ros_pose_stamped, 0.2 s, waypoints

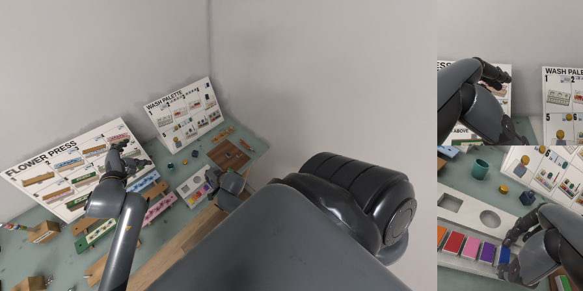R 369 -208 838, 7 10 -99, 98 -17 5, 12, tips 17 26 123, 25 66 125, 6 45 63, -14 43 56. L 548 -7 1073, 42 -64 -65, -91 -29 -30, 96, tips 17 13 122, 29 -106 123, 6 -107 125, -18 -107 121. Base. Camera 108 -46 1535, 48 -38 -79, -62 -78 0
right_pose: {position: {x: 0.3685, y: -0.2081, z: 0.8380}, orientation: {x: -0.762, y: -0.645, z: -0.059, w: 0.018}}
right_gripper: {position: 0.0123}
right_thumb: {thumb_x: 0.0166, thumb_y: 0.0264, thumb_z: 0.1234}
right_index: {index_x: 0.0252, index_y: 0.0655, index_z: 0.1245}
right_middle: {middle_x: 0.0056, middle_y: 0.0449, middle_z: 0.0633}
right_ring: {ring_x: -0.0136, ring_y: 0.0431, ring_z: 0.0560}
left_pose: {position: {x: 0.5484, y: -0.0072, z: 1.0730}, orientation: {x: 0.694, y: -0.584, z: 0.403, w: 0.121}}
left_gripper: {position: 0.0960}
left_thumb: {thumb_x: 0.0168, thumb_y: 0.0126, thumb_z: 0.1220}
left_index: {index_x: 0.0291, index_y: -0.1060, index_z: 0.1235}
left_middle: {middle_x: 0.0056, middle_y: -0.1069, middle_z: 0.1246}
left_ring: {ring_x: -0.0180, ring_y: -0.1070, ring_z: 0.1210}
base: {forward: 0.0000, left: 0.0000, turn_left: 0.000}

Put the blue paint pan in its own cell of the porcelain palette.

right_pose: {position: {x: 0.3689, y: -0.2079, z: 0.8368}, orientation: {x: -0.763, y: -0.646, z: -0.038, w: 0.009}}
right_gripper: {position: 0.0000}
right_thumb: {thumb_x: 0.0182, thumb_y: 0.0356, thumb_z: 0.1213}
right_index: {index_x: 0.0242, index_y: 0.0558, index_z: 0.1217}
right_middle: {middle_x: 0.0056, middle_y: 0.0450, middle_z: 0.0632}
right_ring: {ring_x: -0.0134, ring_y: 0.0432, ring_z: 0.0561}
left_pose: {position: {x: 0.5482, y: -0.0077, z: 1.0731}, orientation: {x: 0.694, y: -0.584, z: 0.403, w: 0.121}}
base: {forward: 0.0000, left: -0.0001, turn_left: 0.000}
